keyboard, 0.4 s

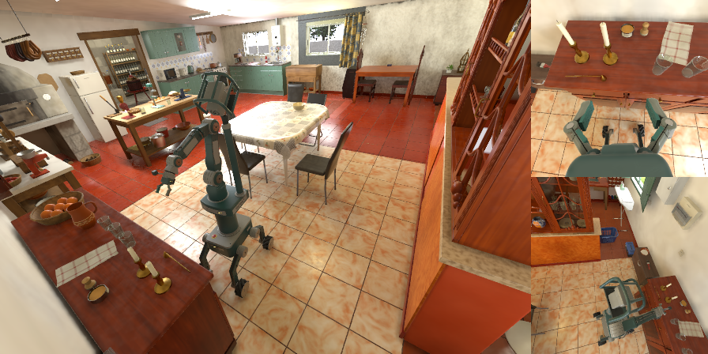R -656 713 967, -34 64 -69, -89 0 45, 70. Base. Camera 1000, -6 56 83, 99 10 0

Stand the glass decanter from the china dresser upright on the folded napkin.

> x1 B 14 81 5.7
